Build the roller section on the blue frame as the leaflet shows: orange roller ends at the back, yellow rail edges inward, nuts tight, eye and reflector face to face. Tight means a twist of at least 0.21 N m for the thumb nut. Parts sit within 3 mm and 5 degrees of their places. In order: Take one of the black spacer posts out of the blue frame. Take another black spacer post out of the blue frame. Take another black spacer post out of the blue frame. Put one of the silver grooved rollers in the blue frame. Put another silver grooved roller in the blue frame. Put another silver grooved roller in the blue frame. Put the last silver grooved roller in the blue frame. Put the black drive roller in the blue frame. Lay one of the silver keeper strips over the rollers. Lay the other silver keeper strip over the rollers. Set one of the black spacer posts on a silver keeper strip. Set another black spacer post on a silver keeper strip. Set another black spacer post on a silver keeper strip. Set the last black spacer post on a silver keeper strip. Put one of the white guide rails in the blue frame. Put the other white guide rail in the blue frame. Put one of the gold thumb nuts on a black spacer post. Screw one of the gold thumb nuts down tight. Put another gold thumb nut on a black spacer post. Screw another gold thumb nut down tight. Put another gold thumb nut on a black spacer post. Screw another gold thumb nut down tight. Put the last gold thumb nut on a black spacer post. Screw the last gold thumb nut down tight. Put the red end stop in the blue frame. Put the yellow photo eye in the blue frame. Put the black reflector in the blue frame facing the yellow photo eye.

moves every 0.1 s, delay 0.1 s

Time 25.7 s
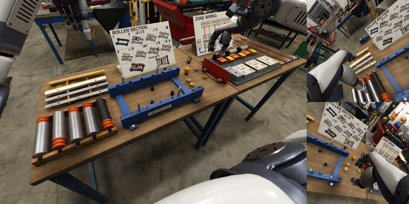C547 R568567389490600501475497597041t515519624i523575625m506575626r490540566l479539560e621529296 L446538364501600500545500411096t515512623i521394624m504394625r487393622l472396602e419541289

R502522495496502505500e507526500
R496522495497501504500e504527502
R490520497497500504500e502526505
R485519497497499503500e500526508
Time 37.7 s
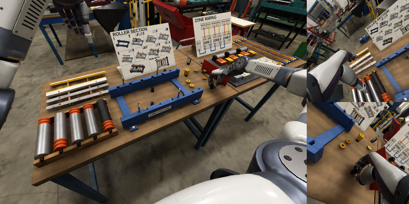C546 R592629410500600500455500589009t515533624i524561626m506553624r490543556l478542551e615558312 L446540364501600500545500411096t515512623i521394624m504394625r487393622l472396602e419543290

R499506500
R500505500
hold
hold
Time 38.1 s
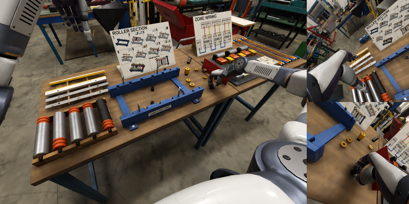C546 R592630410500600500455500589009t515532624i524561626m506553624r490543556l478542551e615558312 L446538364501600500545500411096t515512623i521394624m504394625r487393622l472396602e420542290

hold
hold
hold
Rt501505499i499495499m500499500
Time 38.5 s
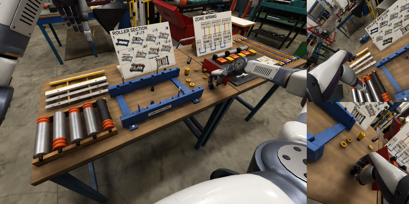C546 R592630410500600500455500589009t515532624i524561626m506553624r490543556l478542551e615558312 L446538364501600500545500411096t515512623i521394624m504394625r487393622l472396602e420542290

Rt500499500i500499500m500500501
Rt500498500i500502500m500502500
Rt500496500i500504500m500505500
Rt500491500i500510499m500516500r500499502l500499501
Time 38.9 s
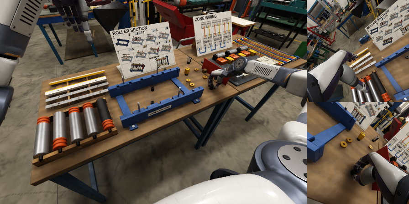C546 R592630410500600500455500589012t515530625i524562626m506553625r490543556l478542551e615558312 L446538364501600500545500411096t515512623i521394624m504394625r487393622l472396602e420542290

Rt500489500i499511499m500518500r500500504l500498504
Rt500494499i499507499m500513500r500499504l500499503
Rt500499500r501497504l501499505
Rm500501501r500498504l501499504
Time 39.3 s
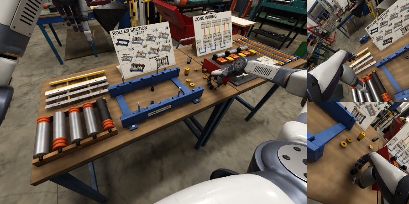C546 R592631410500600500455500589035t515521624i524572625m506571625r490542560l478540554e615558312 L446538364501600500545500411096t515512623i521394624m504394625r487393622l472396602e419542290

Ri500499500r500499504l501499504
Rr500501503
Rr500500502
Rr500500502l500500501
hold
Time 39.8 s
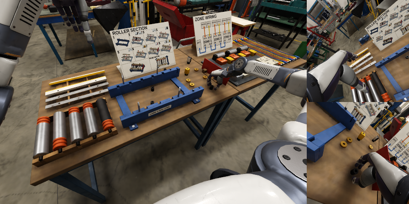C546 R592631410500600500455500589034t515522625i523571625m506571626r490541564l479539559e615558312 L446538364501600500545500411096t515512623i521394624m504394625r487393622l472396602e420542290

hold
R500492500
R500483500
R500474500
R499469500
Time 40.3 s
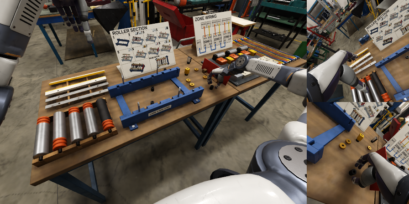C547 R592626410500600500455500589034t515522625i523571625m506571626r490541566l478539560e616557311 L446538364501600500545500411096t515512623i521394624m504394625r487393622l472396602e419542290

R499460499
R498453499
R497448499
R493448498499498500500
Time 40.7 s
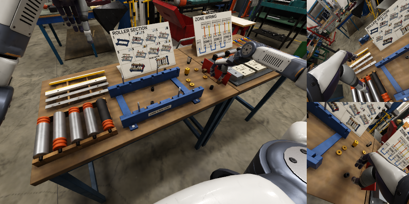C546 R591610410500600500455500589034t515522625i523571625m506571626r490541566l478539560e618555309 L446538364501600500545500411096t515512623i521394624m504394625r487393622l472396602e419542290

R478458496499495500500
R462471493500491500500
R451485491500488500500
R447493490500487500500
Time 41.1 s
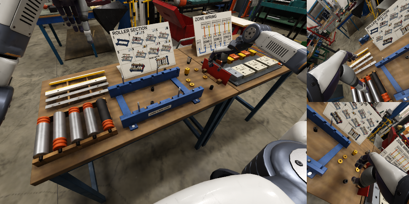C546 R581595408500600500448500585034t515522625i523571625m506571626r490541566l478539560e617553309 L446538364501600500545500411096t515512623i521394624m504394625r487393622l472396602e419542290

R445497489499487500500
R445497487500487500500e491498512
R446496487500487500500
R447495487500488500500
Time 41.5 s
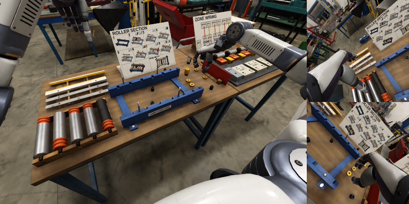C547 R559594403500600500433500574034t515522625i523571625m506571626r490541566l479539560e614554313 L446539364501600500545500411096t515512623i521394624m504394625r487393622l472396602e419543290

R447496486499488500500
R447497484500487501500e486498516
R448498481500486501500
R450499479500485500500
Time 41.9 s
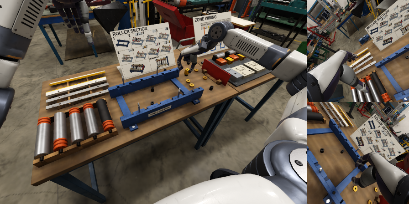C547 R538593397500600500421500562034t515522625i523571625m506571626r490541566l479539560e609555319 L446540364501600500545500411096t515512623i521394624m504394625r487393622l472396602e419543290

R452501476500485500500
R453501476500485500500e485499514
R452501473500485501500
R451500471499485501500
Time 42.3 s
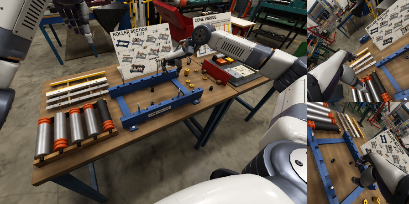C547 R519594388501600500410500544034t515522625i523571625m506571626r490541566l479539560e604555325 L446540364501600500545500411096t515512623i521394624m504394625r487393622l472396602e419544290

R453505471499486500500
R458512475500487500500e480502514
R468527482500490500500 Le502502500
R480540490500494500500e491510506
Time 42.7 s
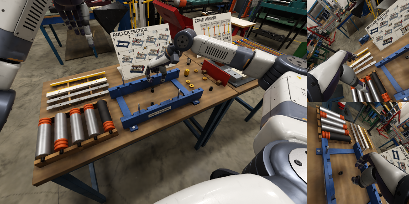C547 R503596378501600500404500528034t515522625i523571625m506571626r490541566l479539560e596557331 L446541364501600500545500411096t515512623i521394624m504394625r487393622l472396602e419544290

R491547496
R497540500
R500537499
R500530500
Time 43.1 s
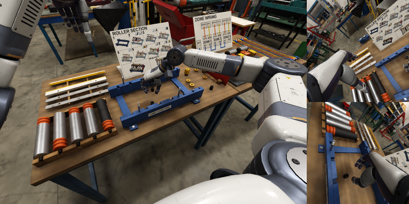C547 R497612375501600500403501523034t515522625i523571625m506571626r490541566l479539560e593559333 L446539364501600500545500411096t515512623i521394624m504394625r487393622l472396602e420543290

R500522500
R500515501
R500508500
R499503500
